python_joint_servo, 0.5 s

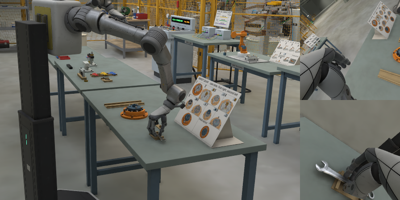R joints 45 72 -96 91 107 -68 -146, 325 -531 23, -5 -3 -100, -95 30 4, 12, tips 16 35 134, 26 63 135, 7 64 135, -11 47 60. L joints 49 64 -26 128 82 -79 17, 568 210 467, 0 0 -100, -64 77 0, 104, tips 9 10 133, 25 -112 135, 6 -113 135, -11 -113 131. Torso joints 939. Base. Camera -840 -1970 743, 59 76 -28, 79 -61 2
right.servo_j([0.778, 1.262, -1.680, 1.588, 1.862, -1.187, -2.541])
right.gripper.move(0.012)
right.move_thumb(0.016, 0.035, 0.134)
right.move_index(0.026, 0.063, 0.135)
right.move_middle(0.007, 0.064, 0.135)
right.move_ring(-0.011, 0.047, 0.060)
left.servo_j([0.851, 1.120, -0.452, 2.240, 1.433, -1.381, 0.293])
left.gripper.move(0.104)
left.move_thumb(0.009, 0.010, 0.133)
left.move_index(0.025, -0.112, 0.135)
left.move_middle(0.006, -0.113, 0.135)
left.move_ring(-0.011, -0.113, 0.131)
torso.move(0.939)
base.move(0.000, 0.000, 0.000)

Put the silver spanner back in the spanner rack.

right.gripper.move(0.023)
right.move_thumb(0.016, 0.031, 0.134)
right.move_index(0.025, 0.072, 0.135)
right.move_middle(0.007, 0.069, 0.135)
right.move_ring(-0.011, 0.044, 0.068)
